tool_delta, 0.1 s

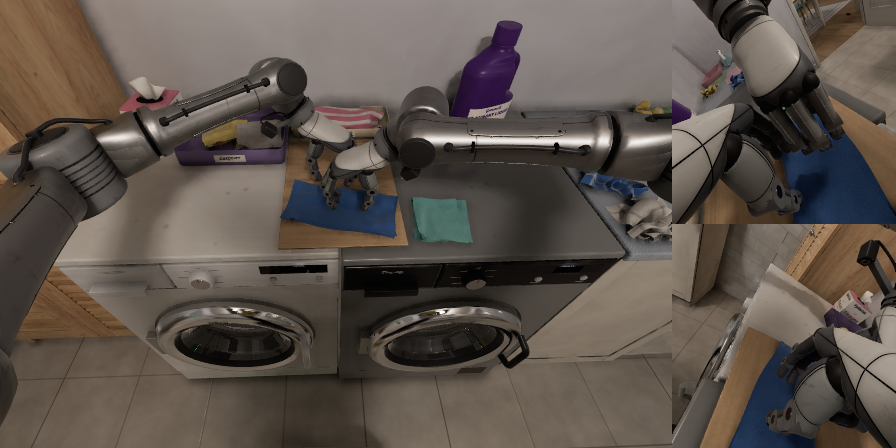R 28 484 476, -1 100 0, -98 -1 22, 43, tips 14 21 134, 25 81 136, 6 80 135, -11 81 131. L -6 479 553, 2 100 0, -100 2 8, 49, tips 13 -17 134, 25 -81 136, 7 -82 135, -11 -82 131. Base. Head 0 49. Camera 554, 0 76 66, 100 0 0

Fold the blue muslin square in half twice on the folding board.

R505515521499500495501t500500500i500500500m500499500r500500500 L496483522500499511496t500498500i500502500m500501500r500501500 B500500500
